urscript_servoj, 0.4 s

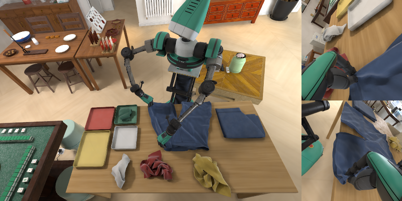R joints 71 65 -92 104 112 -52 -69, 395 -189 52, -2 0 -100, -4 100 0, 0, tips 12 43 124, 23 51 126, 8 56 128, -12 47 122, -27 49 109. L joints 73 9 -81 36 77 -38 -24, 687 55 37, 12 13 -98, -70 71 0, 0, tips 16 -40 125, 22 -52 126, 7 -51 127, -12 -47 122, -28 -48 109. Torso joints 287. Base. Camera 1063 233 1108, -53 -32 -79, -41 91 -9
servoj([1.2430, 1.1389, -1.6072, 1.8108, 1.9511, -0.8999, -1.2118]) # right
rq_move(255) # right
set_thumb([0.012, 0.043, 0.124]) # right
set_index([0.023, 0.051, 0.126]) # right
set_middle([0.008, 0.056, 0.128]) # right
set_ring([-0.012, 0.047, 0.122]) # right
set_little([-0.027, 0.049, 0.109]) # right
servoj([1.2694, 0.1492, -1.4148, 0.6214, 1.3469, -0.6588, -0.4162]) # left
rq_move(255) # left
set_thumb([0.016, -0.040, 0.125]) # left
set_index([0.022, -0.052, 0.126]) # left
set_middle([0.007, -0.051, 0.127]) # left
set_ring([-0.012, -0.047, 0.122]) # left
set_little([-0.028, -0.048, 0.109]) # left
set_torso([0.287])
set_base([0.000, 0.000, 0.0000])

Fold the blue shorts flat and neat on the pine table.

servoj([1.2842, 1.1483, -1.5770, 1.8443, 1.9640, -0.9770, -1.1579]) # right
set_thumb([0.019, 0.076, 0.106]) # right
set_index([0.019, 0.029, 0.116]) # right
set_middle([0.004, 0.040, 0.120]) # right
set_little([-0.028, 0.050, 0.109]) # right
servoj([1.2954, 0.1938, -1.4096, 0.6981, 1.3325, -0.6997, -0.3817]) # left
set_thumb([0.020, -0.077, 0.106]) # left
set_index([0.019, -0.032, 0.116]) # left
set_middle([0.005, -0.037, 0.120]) # left
set_ring([-0.012, -0.048, 0.122]) # left
set_little([-0.028, -0.049, 0.109]) # left
set_base([0.000, 0.000, -0.0003])
